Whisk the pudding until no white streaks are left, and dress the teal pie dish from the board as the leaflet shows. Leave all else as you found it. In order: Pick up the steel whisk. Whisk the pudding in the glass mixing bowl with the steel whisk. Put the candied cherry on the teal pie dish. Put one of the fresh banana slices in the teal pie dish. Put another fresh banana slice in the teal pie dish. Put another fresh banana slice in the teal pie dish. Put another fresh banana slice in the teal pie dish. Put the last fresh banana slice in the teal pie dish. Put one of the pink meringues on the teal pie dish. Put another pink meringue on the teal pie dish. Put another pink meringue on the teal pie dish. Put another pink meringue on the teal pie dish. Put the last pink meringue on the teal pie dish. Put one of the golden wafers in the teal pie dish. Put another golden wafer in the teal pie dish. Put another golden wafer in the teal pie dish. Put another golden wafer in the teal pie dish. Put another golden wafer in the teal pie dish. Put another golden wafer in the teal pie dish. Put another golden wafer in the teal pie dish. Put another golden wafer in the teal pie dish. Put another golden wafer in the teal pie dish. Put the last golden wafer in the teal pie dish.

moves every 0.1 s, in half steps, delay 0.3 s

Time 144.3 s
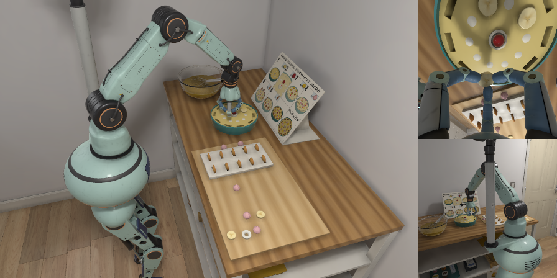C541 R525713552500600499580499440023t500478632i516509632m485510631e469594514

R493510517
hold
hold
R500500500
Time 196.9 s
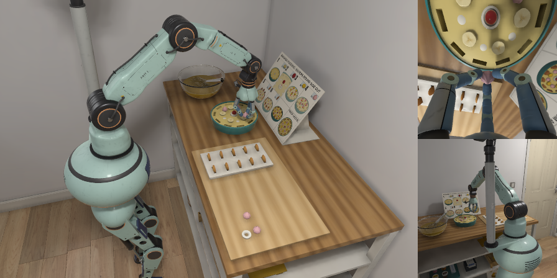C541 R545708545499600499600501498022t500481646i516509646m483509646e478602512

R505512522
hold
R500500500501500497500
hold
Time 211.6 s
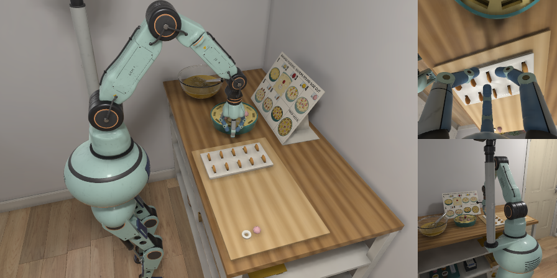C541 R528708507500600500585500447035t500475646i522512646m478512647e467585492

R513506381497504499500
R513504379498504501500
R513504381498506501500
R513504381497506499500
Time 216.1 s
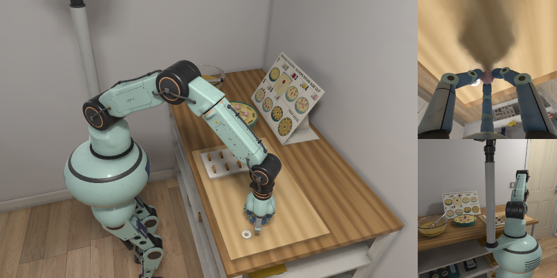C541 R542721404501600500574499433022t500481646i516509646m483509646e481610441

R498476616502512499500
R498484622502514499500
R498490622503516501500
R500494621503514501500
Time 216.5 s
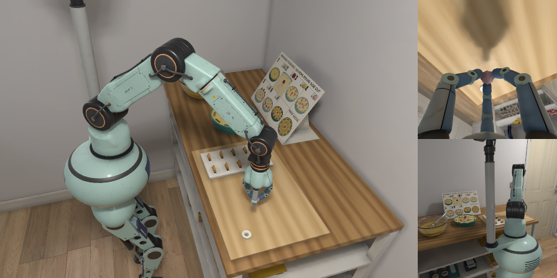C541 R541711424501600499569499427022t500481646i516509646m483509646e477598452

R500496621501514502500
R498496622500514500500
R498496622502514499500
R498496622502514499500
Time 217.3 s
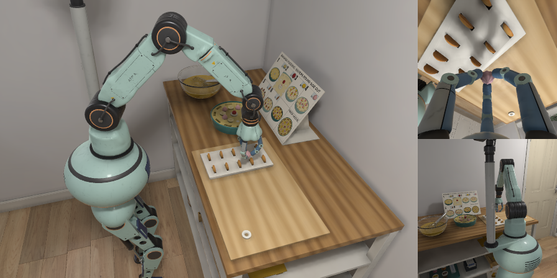C541 R540708478501600499551499414022t500481646i516509646m483509646e473589479

R497498620502516499500
R497498620502516499500
R498500622503514501500
R500504621503514501500
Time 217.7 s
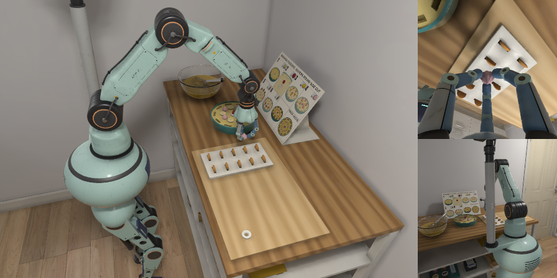C541 R539708505500600499541499409022t500481646i516509646m483509646e473589491

R498512616502512499500
R499520611502512499500
R499524590502510499500
R498522561502508499500
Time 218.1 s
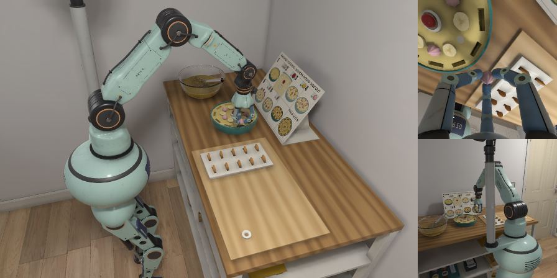C541 R538708532500600499530499405022t500481646i516509646m483508646e473593503

R499514532
R501506510
R501502502
Rt500503499i496497499m505499498
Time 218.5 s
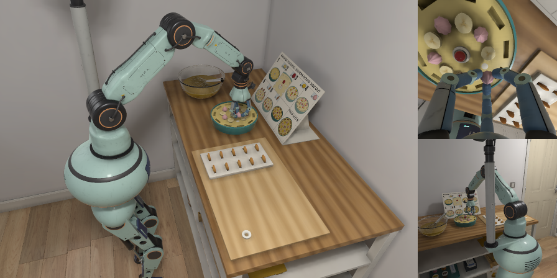C541 R538713549500600499524499403022t500481646i516509646m483508646e475600514

hold
R500506500
R500516500
R500524500
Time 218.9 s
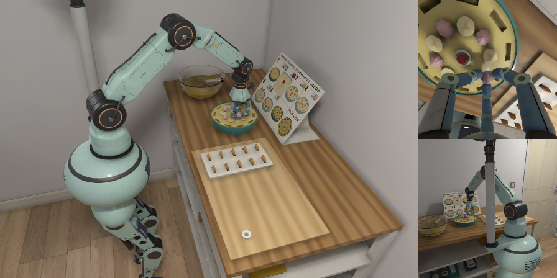C541 R538713550500600500524500403022t500481646i517509646m483509646e475601514

R500530500
R498528501
R497518499
R500508500
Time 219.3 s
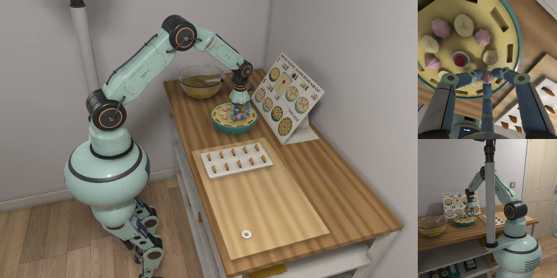C541 R538717550500600500524500403022t500481646i517508647m483509646e476602515

hold
hold
Ri495498497m504498498
hold
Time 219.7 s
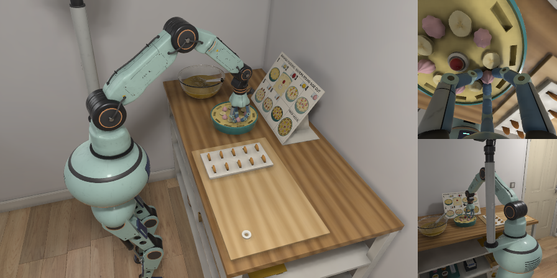C541 R537721550500600500524500403022t500481646i517508647m483509646e477604516

Rt500501499i497499499m502499499
Rt500501500i500500501m501500500
Rt500498500i502501501m498501500
Rt500496500i504502500m496502500
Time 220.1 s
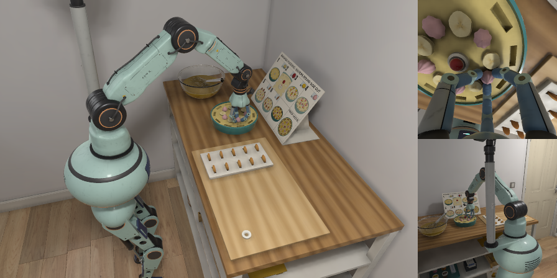C541 R537721550500600500524500403022t500481646i517509646m483509646e478604516

Rt500495500m496502500
Ri504503499m497502500
hold
Rt500499500m499501500
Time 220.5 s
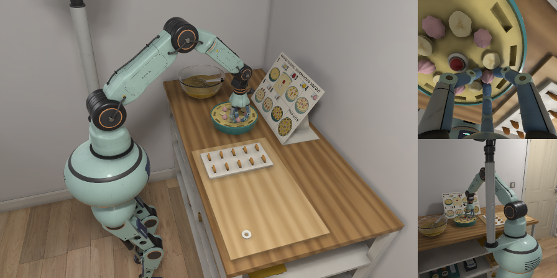C541 R537721550500600500524500403028t500478646i519510647m480510646e477604516

R500496500
R500490500
R497478497
R493464490500498500500t500499500
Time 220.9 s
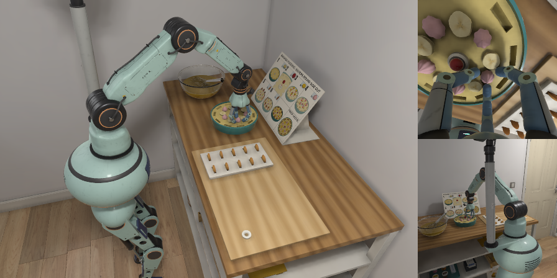C541 R537721550500600500524500403034t500476646i522512646m478512646e477604516

R483456472500494500500
R470458451498488501500i499500500
R458468431499482503500
R449482415501480502500
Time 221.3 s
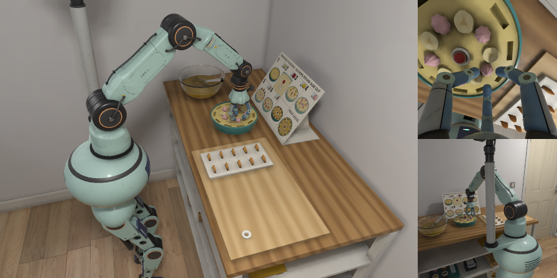C541 R536715548501600500525500403035t500475646i523513646m478512646e476601514

R444494406500478500500
R442500407498476501500
R441506405498476501500
R441510405498476501500
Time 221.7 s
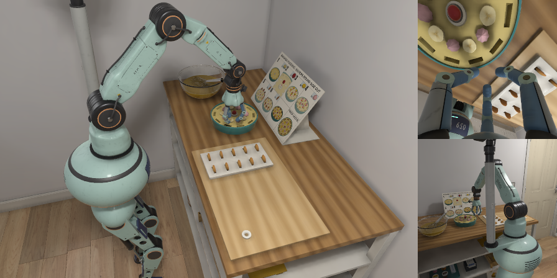C541 R527709532500600501538500407035t500474646i522513646m478512646e468590505

R441512405499476503500
R441514405499476503500
R443516409498478501500
R446520414498480501500
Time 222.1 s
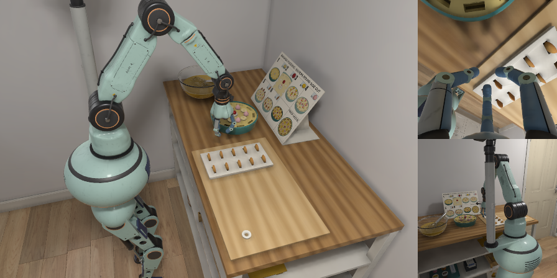C541 R514710511501600500555500416035t500474646i522513646m478512646e461581495

R458520431498482501500
R471516454498488501500
R486508475498494501500
R495504489
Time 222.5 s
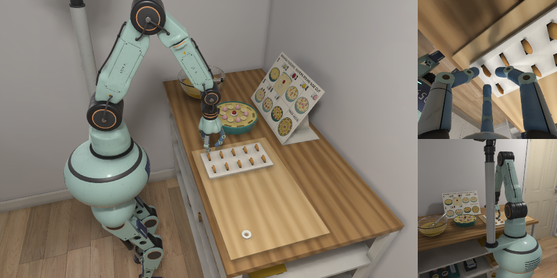C541 R502714491500600501567500426035t500474646i522513646m478512646e457577487

hold
hold
R501500502
R502504506t500501500i498499499m503499499
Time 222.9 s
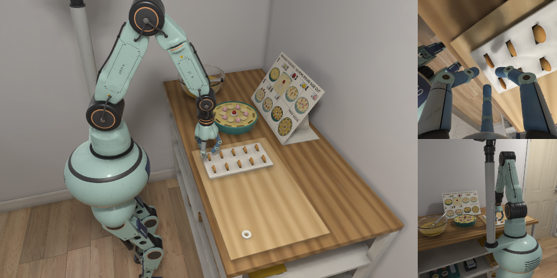C541 R499716486500600500571500429035t500474646i522513646m478512646e457577484

R505514511t500508498i489494496m511494496
R506526513t500502499i497498499m503498499
R506538513t500509496i489493495m511494495
R503536510t500500501i500500501m500500501
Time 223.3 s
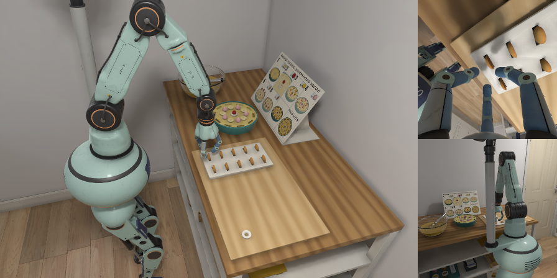C541 R499717487500600500571500429032t500475646i521512646m479512646e457577484

R502524506t500506498i493496497m507496497
R501514502t500496502i503502502m497502502
Rt500496502i506504503m494504503
Ri508505504m492505504
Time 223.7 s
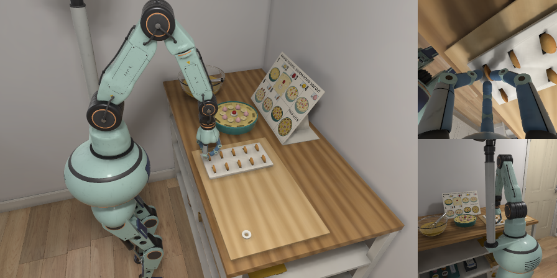C541 R500724489500600500571500429016t500481644i513507643m487507643e464582486

hold
Ri502501501m498501501
Rt500504500i496498500m504498500
hold
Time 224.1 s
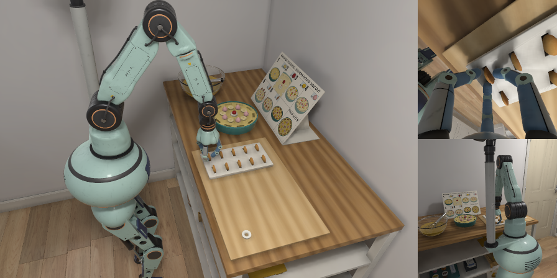C541 R501725490500600500571500429027t500478646i518511646m482511646e465583486

R499500498t500504500i496497500m504497500
Rt500504500i496497500m504497500
Rt500504500i496497500m504497500
Rt500504500i495498500m505498500
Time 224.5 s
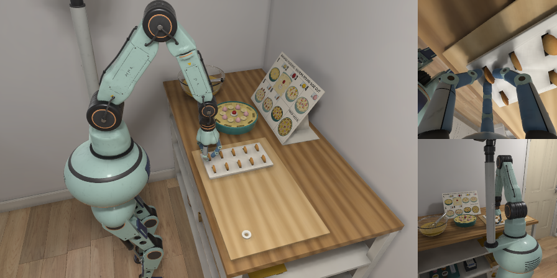C541 R500725489500600500571500429021t500481646i516509647m484509647e465583486

Rt500504500i495498500m505498500
Rt500504501i499500500m505497500
Rt500502499i496497498m504498498
Rt500504497i492495495m507496495
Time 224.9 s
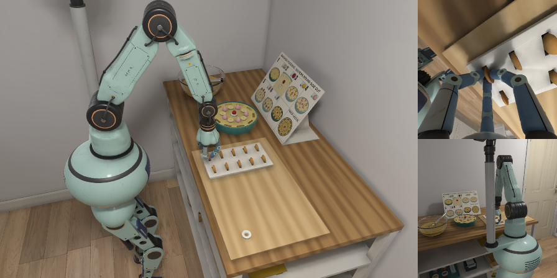C541 R500725489500600500571500429012t500486646i512507647m488507647e465583486

Rt500503497m505498496
R500496500i492496496
R500488500i493497496m504500498
R503476503500496500500
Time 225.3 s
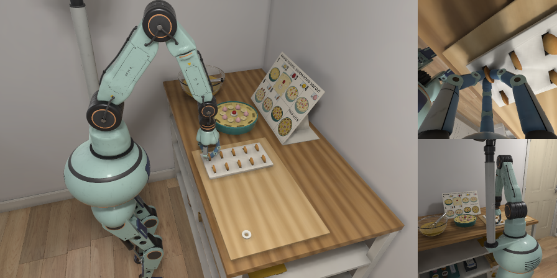C541 R500725489500600500571500429008t500487646i512506647m491504646e465583486

R504460507500490500500i493496496m505500498
R512448519501478502500
R524444537501460502500i493495496
R532452551500444500500m506500498
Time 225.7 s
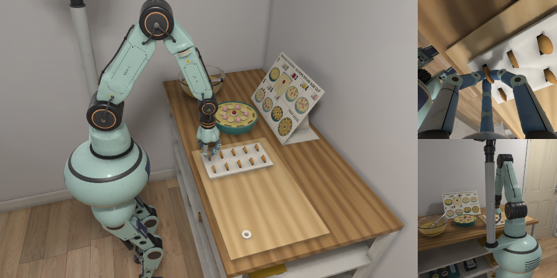C541 R501721490500600500572500431008t500488646i511507646m490504646e463581486

R539464559500434500500m506501498
R541476565499428503500
R543484566501426502500
R543490566501426502500
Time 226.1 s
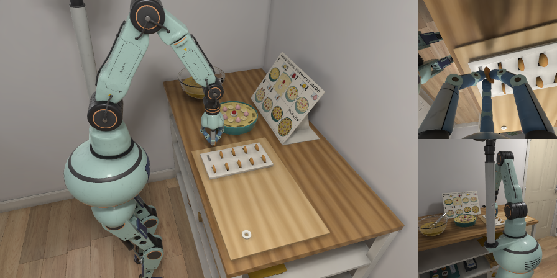C541 R506710498500600500591500459008t500488646i512506646m490504646e456577488

R542492567500426500500
R542494567502428499500
R541494565503428501500
R543496564503426501500
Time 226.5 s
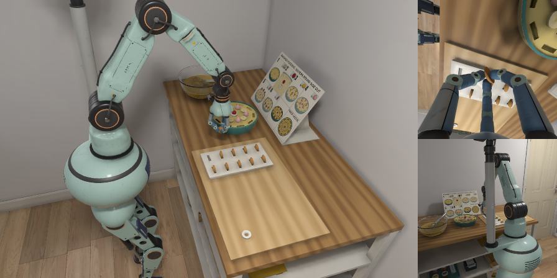C541 R515706513498600499599502514008t500488646i512506646m491505646e459580494

R543496566502426499500
R541496565500428500500
R541496565500426500500
R542498567503426501500
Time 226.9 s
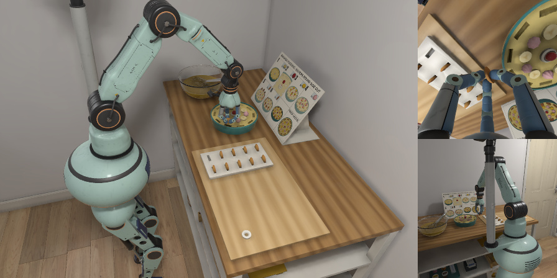C541 R525705528498600499576502565008t500488646i512506646m491505646e464585501

R542498567503426501500
R543498564503426501500
R541498565502426499500
R541500565502426499500i492495496m505502499
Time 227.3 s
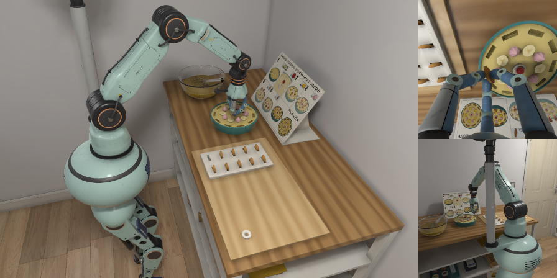C541 R534704543497600499530502595008t500488646i512506646m491505646e470592509

R541500565503428501500
R543502564503426501500
R543508564502426499500
R540518563502428499500
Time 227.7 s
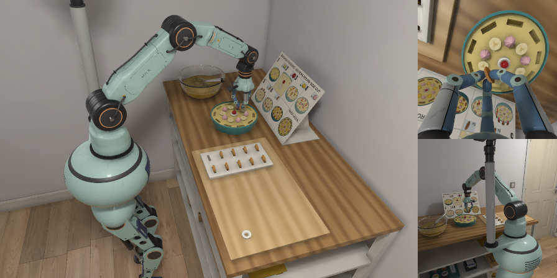C541 R542704557497600498474501597008t500488645i512506647m491505646e476603516

R538528562503432501500
R532532551503444501500
R523528533502462499500
R514520519502478499500
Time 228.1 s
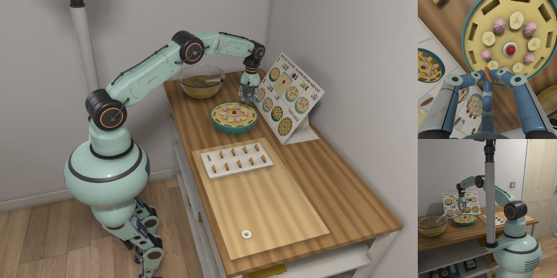C541 R551707571497600498427499568008t500488645i512506647m491505646e482620525

R505508509502490499500
hold
R500500500
hold
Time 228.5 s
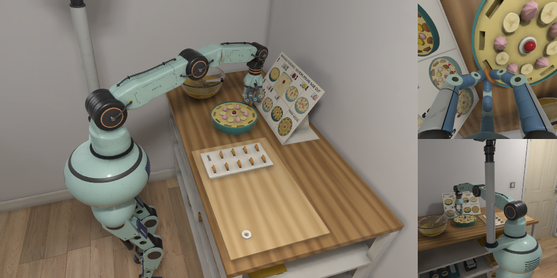C541 R555712578496600498412498547008t500488645i512506647m491505646e486640530

hold
hold
R500504500
R502508499
R502512499
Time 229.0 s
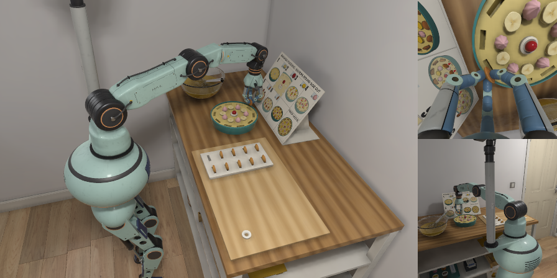C541 R555712578496600498412498547008t500488645i512506647m491505646e486640530

R500512500499502498500
R500512500
R500510500
R500512500
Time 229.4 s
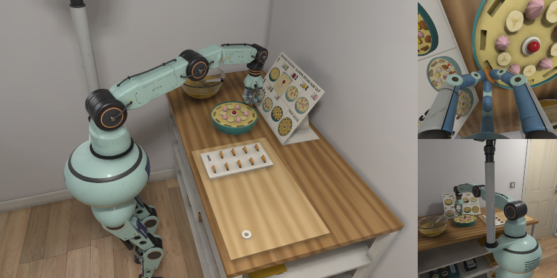C541 R556714578497600498412498547008t500488645i512506647m491506646e486641530

R500512500t501502499i491495495m504500498
R500512500
R500512500
R500510500
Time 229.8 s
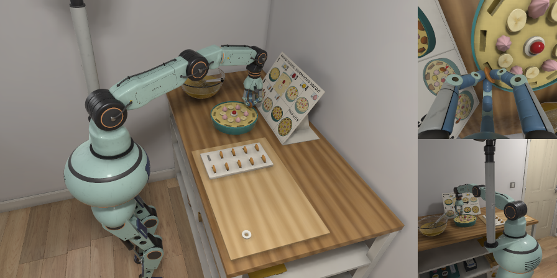C541 R556716578497600498412499548008t500488645i512506647m491505646e486640531

R500510500
R500510500
R500512500
R500512500
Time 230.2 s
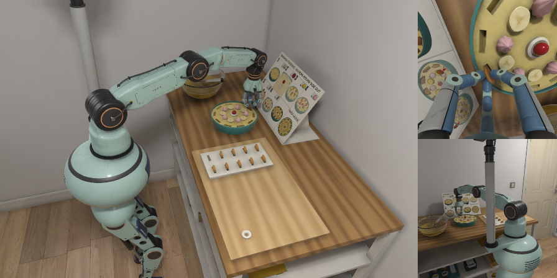C541 R556719578497600498412499548008t500488645i512506646m491505646e486642531

R500498500
hold
hold
hold
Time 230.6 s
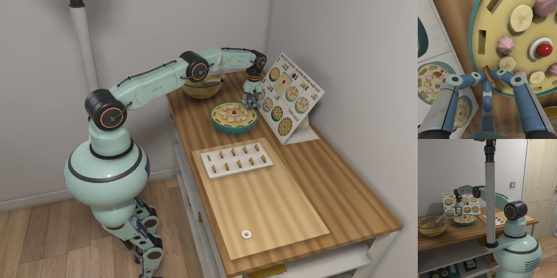C541 R555721578497600498412499548008t500488645i512507647m491505646e487642531

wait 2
Rt500501500i494497497m503501499
Rt500501500i498499499m501500500
Rt500498500i501501500m499501500
Rt500496500i503502500m497502500
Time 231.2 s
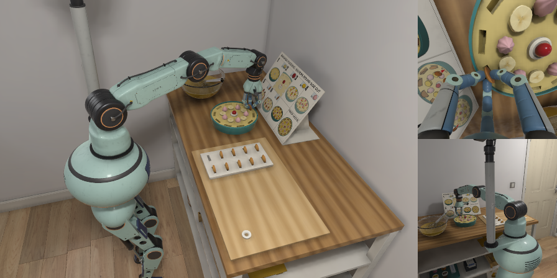C541 R556720578497600498412499548008t500488645i512506646m491505646e486642531

Rt500496500m497502500
R502500499
Rt500497501
Ri501500500
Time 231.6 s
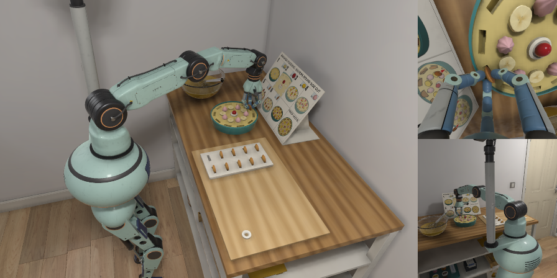C541 R555720578497600498412499548012t500487645i514508647m489506646e486642531

R500498500
R500492500t500498501m498500500
R499482498m497501500
R495466491500504500500
R489458476500510500500i500501500m498502501
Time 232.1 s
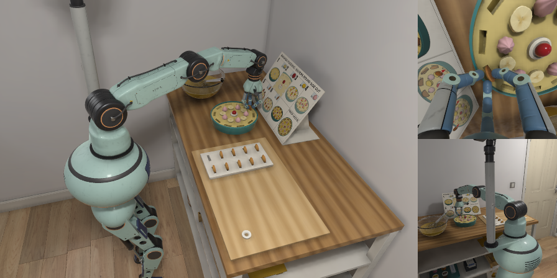C541 R556720578497600498412499548016t500484645i516509647m488507646e487642531

R478458450500518500500t500499501
R467464427500526500500
R457476409500532500500
R454488397500536500500
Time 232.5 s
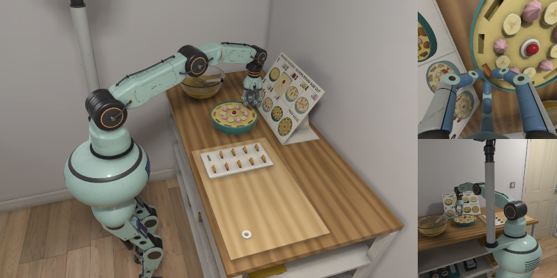C541 R555713575497600498414499551019t500483646i516509647m485508646e485633529

R450498394498538501500
R451502396498538501500
R451504396498538501500
R450506394498538501500
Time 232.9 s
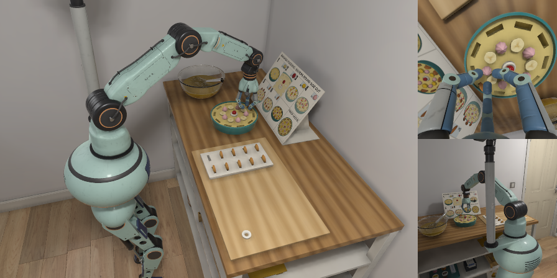C541 R546708556498600500428499569020t500482647i516509647m484509647e479608517

R452506393498538501500
R453506395498538501500
R451508396498538501500
R450508394500538500500
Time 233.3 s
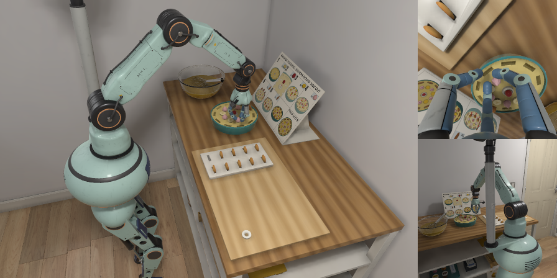C541 R536709533499600500451500587020t500482647i516509647m484509647e473594505

R453508395500538500500
R453508395498538501500
R453510395498538501500
R452512398498538501500
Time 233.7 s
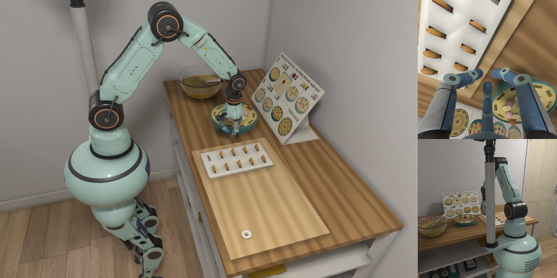C541 R525710509499600500479500598020t500482647i516509647m484509647e467585494

R455516403498536501500
R461518416500530500500
R473516439500522500500
R485512465498512501500
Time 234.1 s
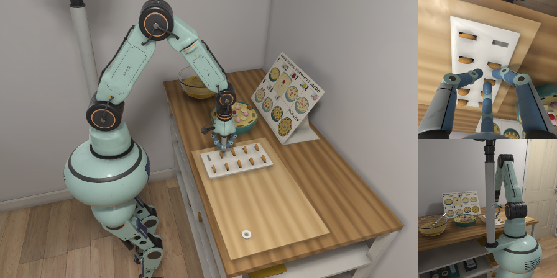C541 R515712486500600500508500600020t500482647i516509647m484509647e463581484

R493506483498506501500
R497502497498502501500
hold
hold
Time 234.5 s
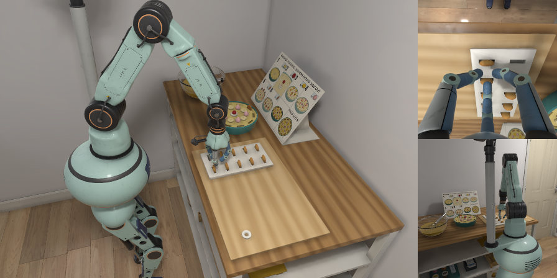C541 R509716472500600501525499597020t500482647i516509647m484509647e462580477

R494508500t500496500i503502500m497502500
R485520500
R485532500
R487538500
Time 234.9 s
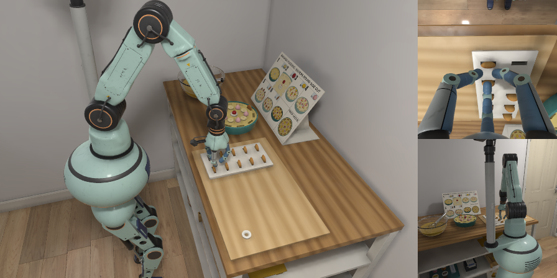C541 R509716472500600500526500597020t500482647i516509647m484509647e462580477

R494532500m499500500
R498520501
hold
R500502500
